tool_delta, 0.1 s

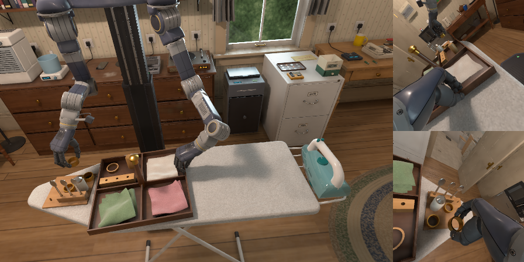R -533 671 655, 0 100 0, -43 0 -90, 35, tips 15 22 124, 24 72 125, 6 72 125, -10 43 57, -21 41 52. L -87 743 673, -14 99 -1, 99 14 8, 1, tips 15 -39 125, 21 -55 126, 5 -55 126, -13 -54 122, -28 -51 108. Base. Camera 1649, -3 64 77, 100 5 0

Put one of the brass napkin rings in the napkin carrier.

R527476494500500500485t500506499i499498500m500497499r499500501l500500500 L500500500500500500499t501480492i499516494m500504498r500501500l500500500 B500500500
